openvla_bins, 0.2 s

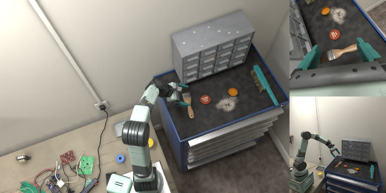R 225 -4 1489, 80 18 58, 2 95 -33, 94. Camera 1519, -13 -43 -89

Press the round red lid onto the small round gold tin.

157 127 144 117 134 101 255
